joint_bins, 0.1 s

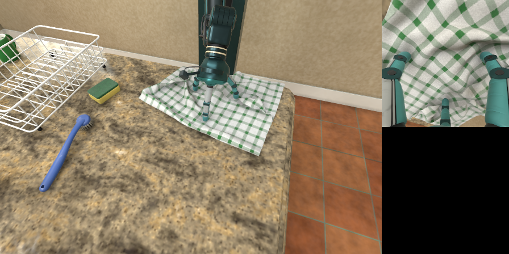R joints -20 22 111 -11 -95 -167, 506 130 16, 0 1 -100, -100 -3 0, 148, tips 0 -84 152, 73 42 152, -73 42 153. Torso joints 675. Camera 988 247 498, -57 -24 -79, -34 94 -4

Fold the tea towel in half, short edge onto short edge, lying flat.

126 123 136 128 125 126 255 128 128 128 128 128 128 128 128 128 128
